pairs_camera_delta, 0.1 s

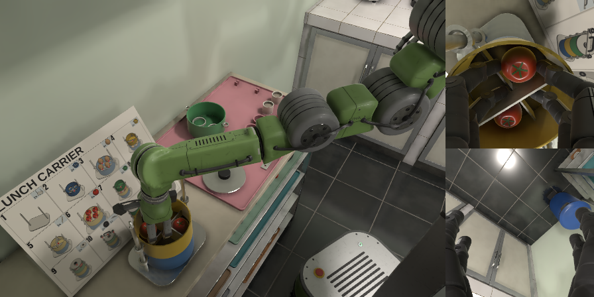R 726 -356 1259, 0 70 72, -99 8 -8, 126, tips 18 -74 147, 18 74 147, -18 74 147, -18 -74 147. L -170 193 847, -15 64 76, -36 -75 56, 38, tips 19 26 147, 18 -28 148, -18 -22 146, -18 20 146. Base. Camera 859, 0 -69 -72

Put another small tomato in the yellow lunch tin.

R: position x=+0 y=+0 z=+0 rotation rx=-0.1 ry=+0.0 rz=+0.0 index index_x=+0 index_y=+0 index_z=+0 middle middle_x=+0 middle_y=+0 middle_z=+0 ring ring_x=+0 ring_y=+0 ring_z=+0 | L: position x=+0 y=+2 z=+0 rotation rx=+0.0 ry=-0.3 rz=+0.3 grip=-15 thumb thumb_x=+0 thumb_y=-4 thumb_z=+0 index index_x=+0 index_y=+7 index_z=-1 middle middle_x=+0 middle_y=+0 middle_z=+0 ring ring_x=+0 ring_y=+0 ring_z=+0 | base forward=+0 left=+0 turn_left=+0.0
